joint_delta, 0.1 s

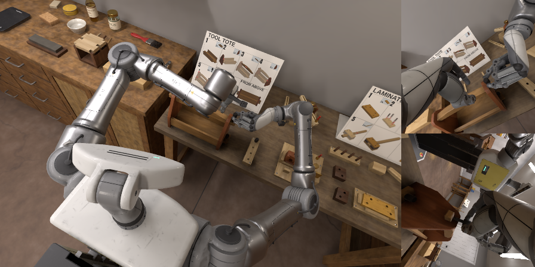R joints 52 43 -18 87 138 -96 -140, 601 -107 1078, 13 95 -27, -99 13 -1, 4, tips 16 36 134, 17 65 135, 7 48 68, -11 47 61. L joints 95 34 -66 117 66 -101 98, 583 -54 1131, 0 0 -100, -100 1 0, 18, tips 15 -27 134, 17 -75 136, 7 -47 80, -11 -44 71. Torso joints 690. Base. Camera -10 -150 1815, 52 16 -84, 43 -90 10

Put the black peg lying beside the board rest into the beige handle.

R518489494472506463489496t500510497i502490497m500500500r500500500 L516481494482504503508499t500500500i500501500m500500500r500500500 T499 B500500500
